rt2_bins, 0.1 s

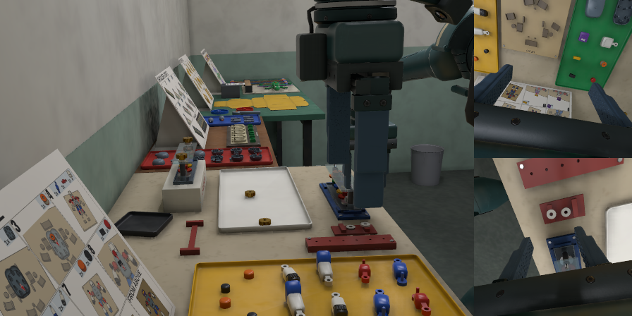R 274 -201 104, 0 0 -100, 100 3 0, 60. L 426 376 305, 0 0 -100, 0 100 0, 110. Base. Camera 514 790 429, 2 -97 -26, -100 -1 -4

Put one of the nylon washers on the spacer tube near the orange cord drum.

0 129 129 121 128 128 128 115 128 128 128 128 128 128 0 128 128 128
